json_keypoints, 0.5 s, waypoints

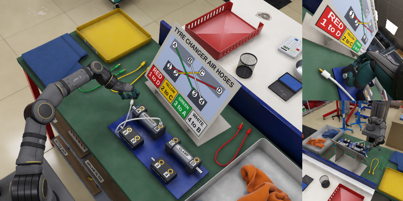R 608 162 74, 12 -31 -94, 59 -74 32, 9, tips 14 24 90, 15 55 91, 5 36 63. Base. Camera 36 -594 1315, 41 45 -80, 77 -63 4
{"arm": {"points": [594.3, 198.9, 187.2, 599.5, 172.8, 69.3, 617.0, 151.0, 78.6], "thumb": [14.2, 23.8, 90.2], "index": [14.7, 55.3, 91.4], "middle": [5.1, 36.5, 62.6]}, "base": [0.0, 0.0, 0.000]}

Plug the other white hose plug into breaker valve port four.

{"arm": {"points": [597.5, 192.7, 159.6, 600.7, 185.5, 39.0, 618.8, 163.2, 44.3], "thumb": [14.1, 23.7, 90.2], "index": [14.9, 55.7, 92.0], "middle": [5.1, 36.5, 62.9]}, "base": [0.0, 0.1, 0.000]}
